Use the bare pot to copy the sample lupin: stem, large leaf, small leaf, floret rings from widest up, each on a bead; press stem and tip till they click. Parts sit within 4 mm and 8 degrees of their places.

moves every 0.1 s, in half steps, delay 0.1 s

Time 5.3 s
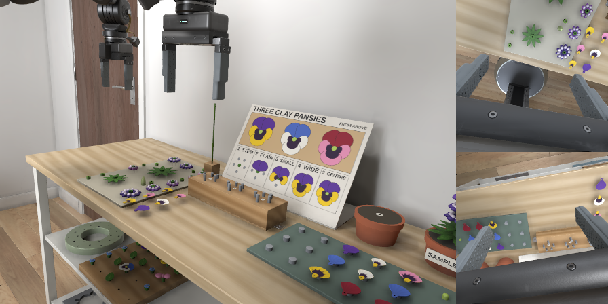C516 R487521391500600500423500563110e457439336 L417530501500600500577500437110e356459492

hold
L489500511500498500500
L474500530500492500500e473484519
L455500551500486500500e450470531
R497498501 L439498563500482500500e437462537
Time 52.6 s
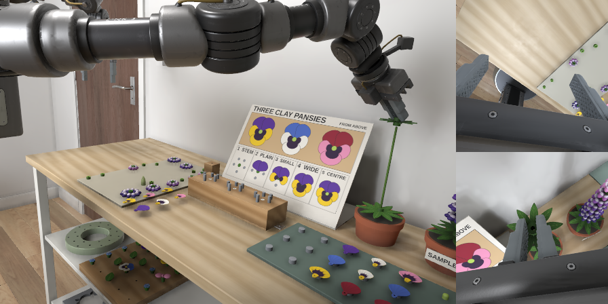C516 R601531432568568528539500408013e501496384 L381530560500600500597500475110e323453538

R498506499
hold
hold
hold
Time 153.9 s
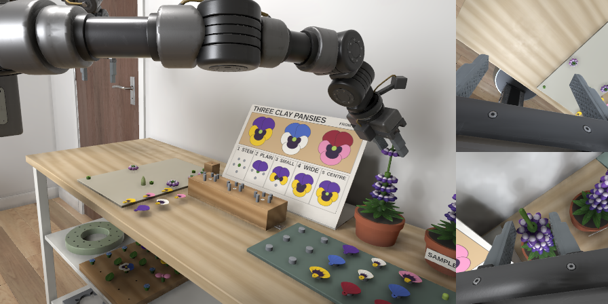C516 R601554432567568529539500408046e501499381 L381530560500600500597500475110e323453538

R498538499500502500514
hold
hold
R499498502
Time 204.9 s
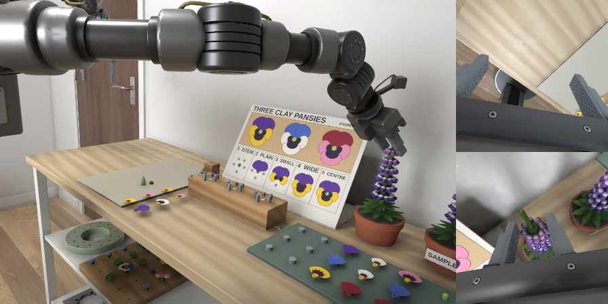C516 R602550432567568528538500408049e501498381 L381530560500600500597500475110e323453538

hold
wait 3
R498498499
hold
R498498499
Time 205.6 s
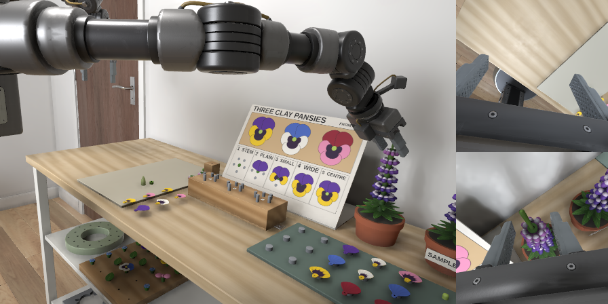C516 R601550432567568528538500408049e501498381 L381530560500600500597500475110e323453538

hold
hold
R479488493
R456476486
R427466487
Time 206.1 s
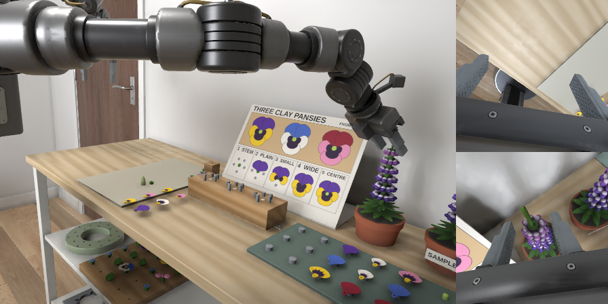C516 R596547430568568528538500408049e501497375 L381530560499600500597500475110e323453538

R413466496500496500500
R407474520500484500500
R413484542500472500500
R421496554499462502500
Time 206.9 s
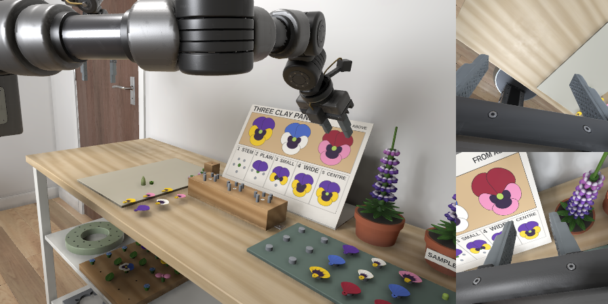C516 R566544446552568552571500430042e497498358 L381530560500600500597500475110e323453538

R428514559500454500504e497498497
R424514557500454500500
R424512553502456501500
R421514549502456501500
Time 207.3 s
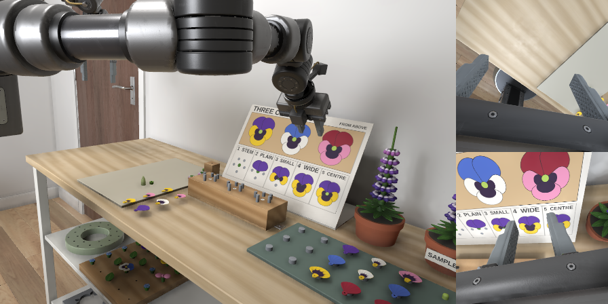C516 R553546455537568563587499450040e497498358 L381530560500600500597500475110e323453538

R422518541499456502494
R419518538500456500500
R419516533500456500500
R418516531500456500500
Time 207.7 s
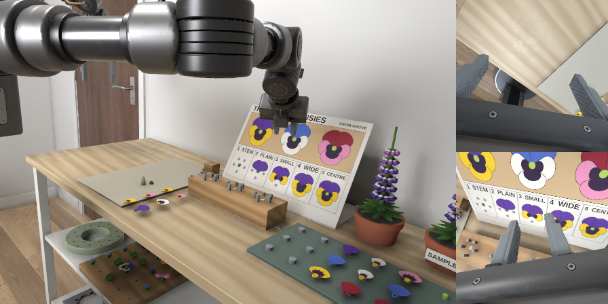C516 R538549463517568571597499477034e497499358 L381530560500600500597500475110e323453538

R419516529499456502495
R416518530499456502500
R417516528502456501500
R415514523502456501500e504494517
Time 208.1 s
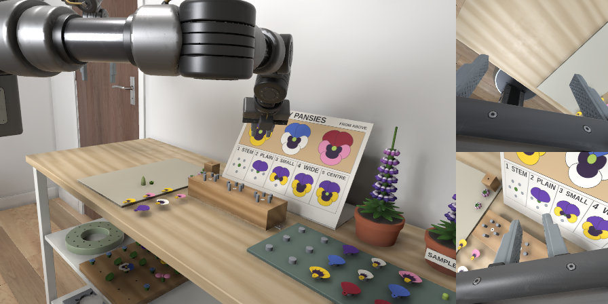C516 R522552469496568573600500506029e498500361 L381530560500600500597500475110e323453538

R415512517500456500500
R414510514500456500500
R414512514500456500503
R414512514499456502500
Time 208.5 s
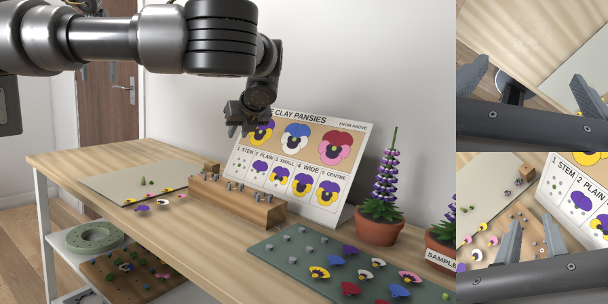C516 R504555472473568568593499538029e499499365 L381530560500600500597500475110e323453538

R413512516499456502500
R411514515500456500500
R409516516500456500503
R411516515500456500497
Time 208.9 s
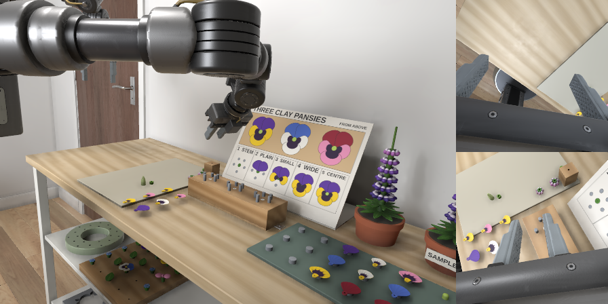C516 R489557475456568559580500560032e501499373 L381530560500600500597500475110e323453538

R411516515500456500500
R415516517500458500500
R418516520499458502500
R422520522499456502500e503492581
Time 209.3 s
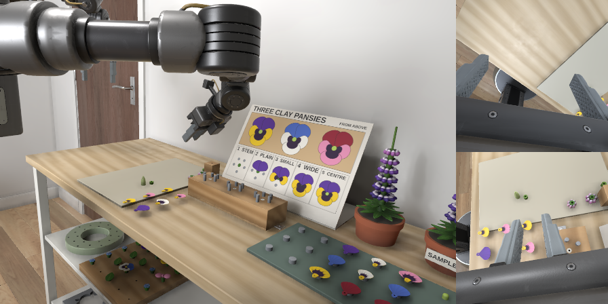C516 R473561478441568544559500580026e502499385 L381530560500600500597500475110e323453538

R424524522500456500500
R428530526500458500500
R429534529500458500500
R434540533500456500500
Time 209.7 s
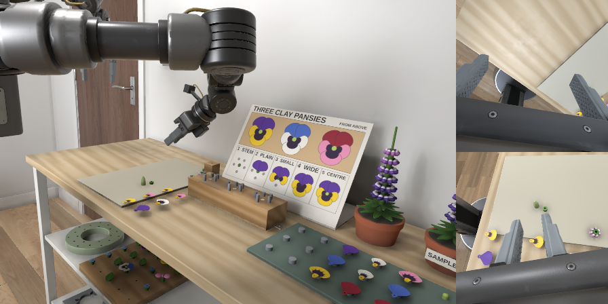C516 R457567484430568522531500595026e500498403 L381530560500600500597500475110e323453538

R440544536500456500500
R446550540500456500500
R452556538500460500500
R460574540501472498500
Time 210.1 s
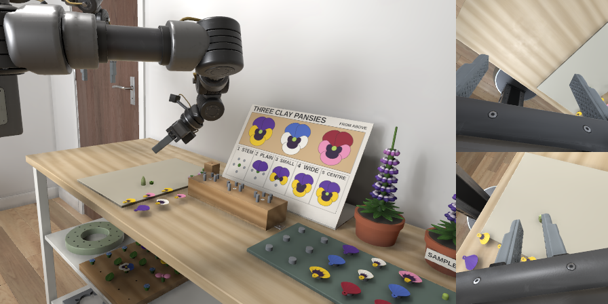C516 R448575490427568504506500600026e494500426 L381530560500600500597500475110e323453538

R468590536501484498500
R480584526
R492564514
R498536504
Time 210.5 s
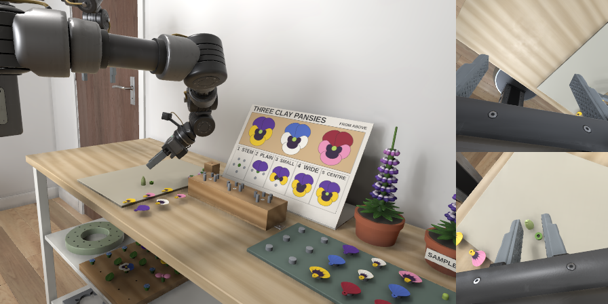C516 R443591496427568499498500600026e487508438 L381530560500600500597500475110e323453538

hold
R500502500
hold
hold
hold
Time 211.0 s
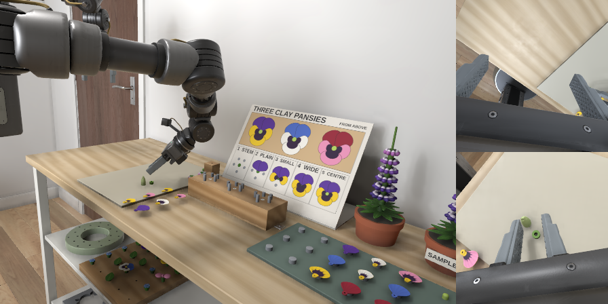C516 R443593496427568499499500600026e487509439 L381530560500600500597500475110e323453538

R503516499
R503532499
R501542498
R500536500
R500526500
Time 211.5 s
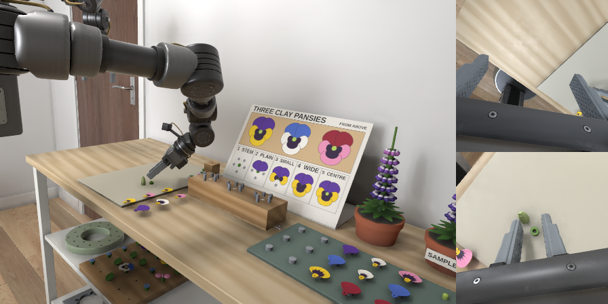C516 R444599496427568499498500600026e485514440 L381530560500600500597500475110e323453538

R500516500
hold
hold
hold
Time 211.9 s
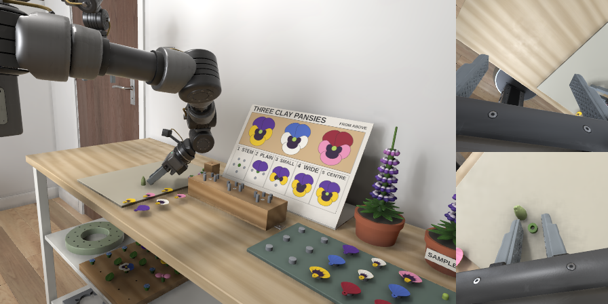C516 R444601496427568499499500600026e485515441 L381530560500600500597500475110e323453538

R500500500500500500481
hold
hold
hold
hold
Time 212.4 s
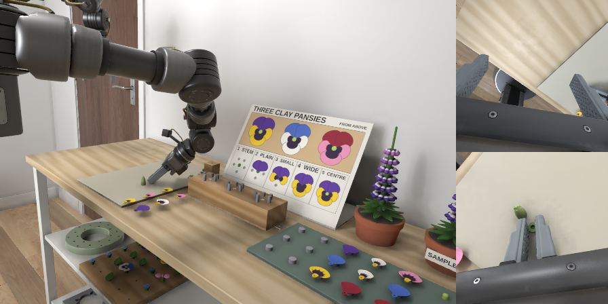C516 R444601496427568499499500600011e485515441 L381530560500600500597500475110e323453538

hold
R501486498
R501464498
R509434495500502500500
R521412485500506500500
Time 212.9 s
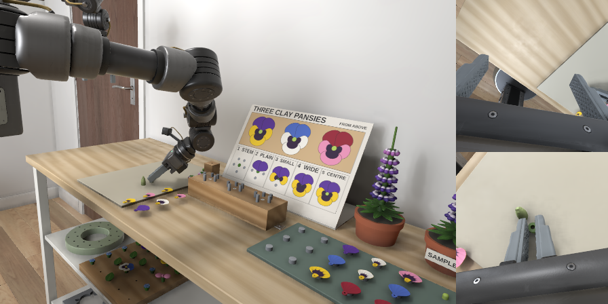C516 R444596495427568499499500600011e486511439 L381530560500600500597500475110e323453538

R532402476500514500500
R538408472499526502500
R543416470499538502500
R547424470499542502500
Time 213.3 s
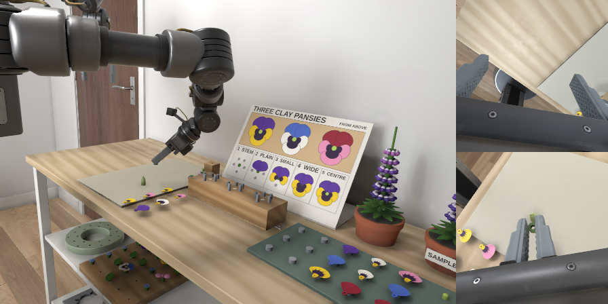C516 R451578491428568511515500599011e495502422 L381530560500600500597500475110e323453538

R552430468499544502500
R557434467500542500500
R561438467500542500500
R567442469500542500500
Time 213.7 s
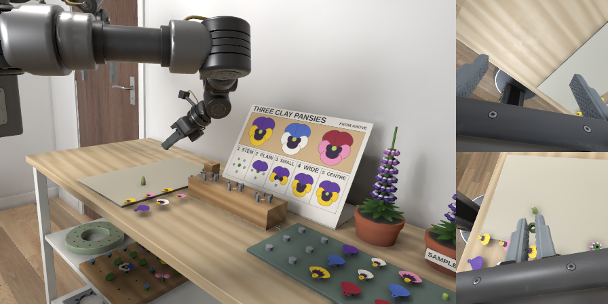C516 R460566485433568529539500592011e501499400 L381530560500600500597500475110e323453538

R571446471500542500500
R574448472500544500500
R576448473500542500500
R580452475500542500500
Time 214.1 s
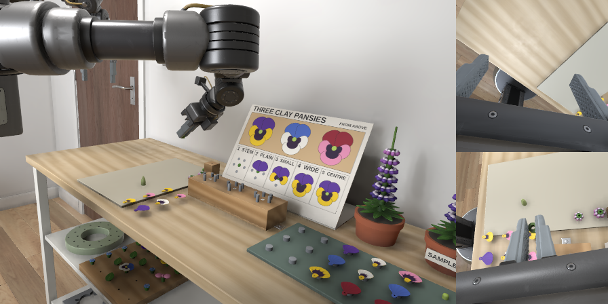C516 R476555479445568548566500575011e501497382 L381530560500600500597500475110e323453538

R582454476500542500500
R584458474500544500500
R582458476500544500500
R582458476500544500500
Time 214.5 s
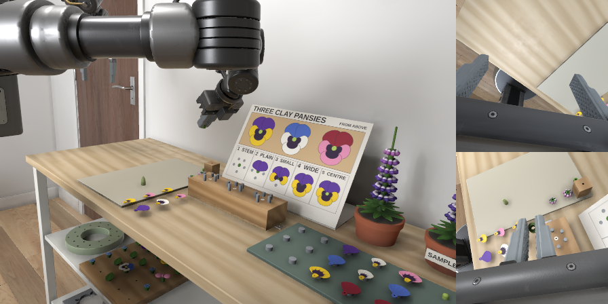C516 R492546474461568562585500553011e500496369 L381530560500600500597500475110e323453538

R580456475500542500500
R577454476500542500500
R577448476500542500500
R577446476500544500500e490486472
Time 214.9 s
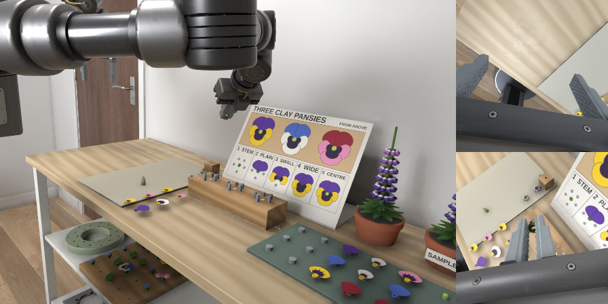C516 R507537469480568570596501527011e498495362 L381530560500600500597500475110e323453538

R577442476501544498500e490480476
R577442476501544498500e492482482
R576442473498542499500
R578444474498542499500
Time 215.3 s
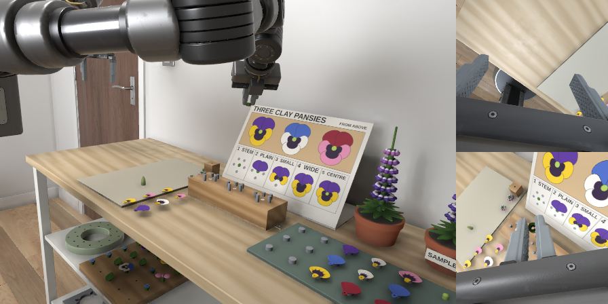C516 R522526464501568573600500498011e496492358 L381530560500600500597500475110e323453538

R579448472500542500500
R582456469500544500500
R586464466500544500500
R586474466498544499500
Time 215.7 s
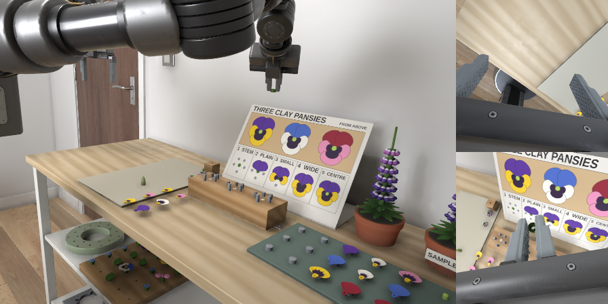C516 R536518459519568571597501474011e496490358 L381530560500600500597500475110e323453538

R588482465499544497500
R591488464499544497500
R593494463500544500500
R592500462500544500500
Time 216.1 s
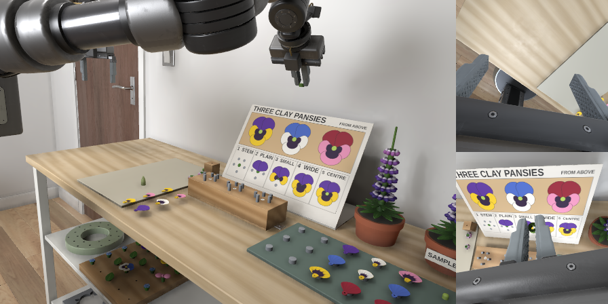C516 R555515451540568561583501444011e497488361 L381530560500600500597500475110e323453538

R590506462498544499500
R590510462499544497500e506490526
R589512463498544499500e507486535
R590514466499544497500e507486540
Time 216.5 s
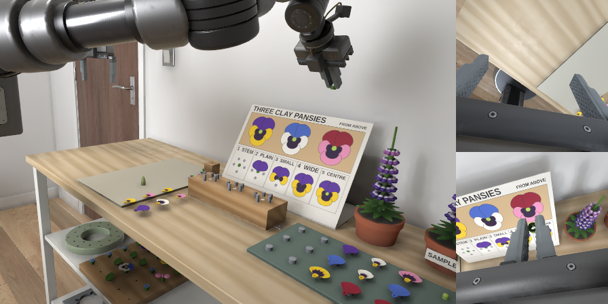C516 R572516444556568547564501423011e498486366 L381530560500600500597500475110e323453538

R593518465499542497500
R593528463499542497500
R594538461500534500500
R593548463
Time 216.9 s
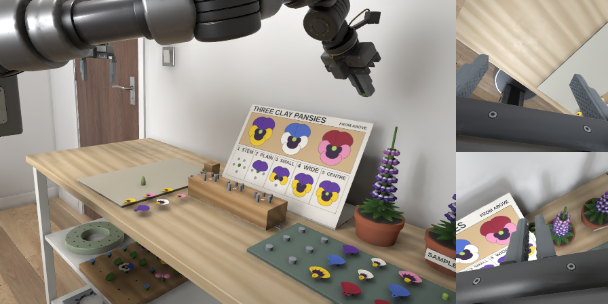C516 R590521437566568530541500409011e499485376 L381530560500600500597500475110e323453538

R578554468
R548554479499502497500
R521544491
R505524498
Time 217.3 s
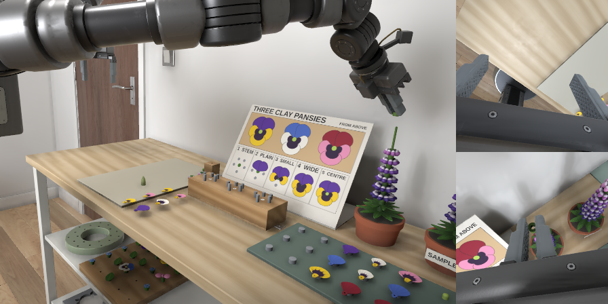C516 R601530432567569528538500408011e501489382 L381530560500600500597500475110e323453538

R500506500
hold
hold
R499504502
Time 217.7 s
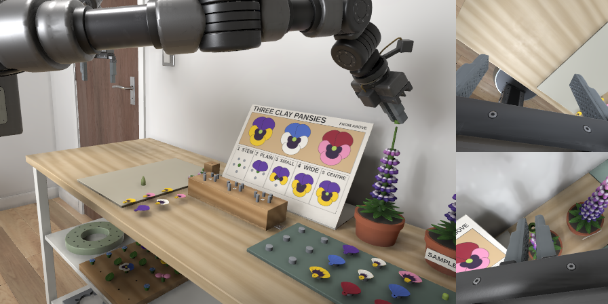C516 R601531432568568528538500408011e501489382 L381530560500600500597500475110e323453538

R499510502
R500516500
R500518500
R500512500
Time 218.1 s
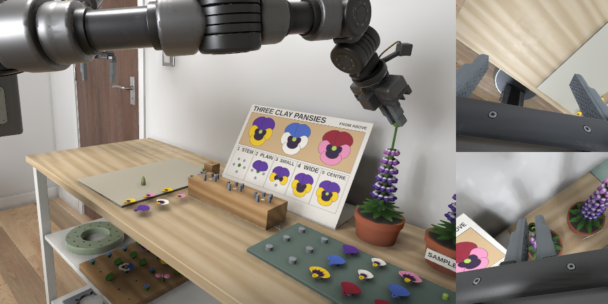C516 R601534432568568528538500408011e501491382 L381530560500600500597500475110e323453538

hold
hold
hold
R498520499
R497540501
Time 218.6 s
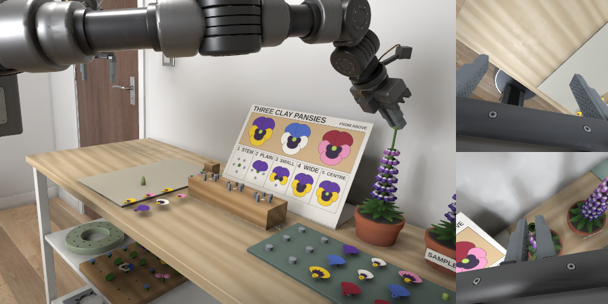C516 R601537432568568528538500408011e501491382 L381530560500600500597500475110e323453538

R498552499
R498550499
R498538499
R500524500500500500514
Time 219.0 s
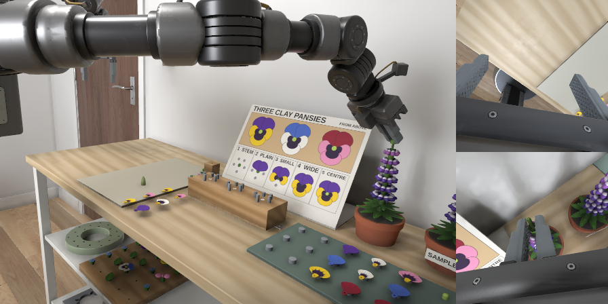C516 R601545432568568528538500408011e501496380 L381530560500600500597500475110e323453538

R500510500
hold
hold
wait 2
R480488492
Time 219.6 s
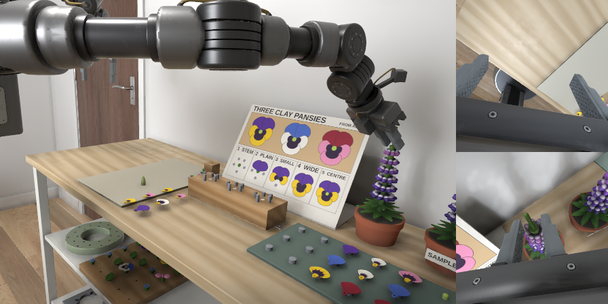C516 R601546432568568528538500408025e501497380 L381530560500600500597500475110e323453538

R457478484
R431472484
R415478495502498501500
R405498521500494500500
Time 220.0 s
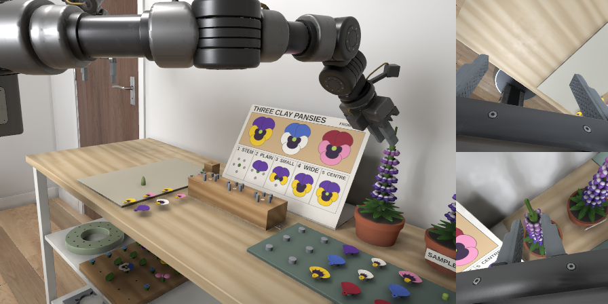C516 R590542430568568528538500408025e499496367 L381530560500600500597500475110e323453538

R401522545500488500504
R401540565499484502500
R405548571499484502508e497508497
R408550576499486502500e503506514
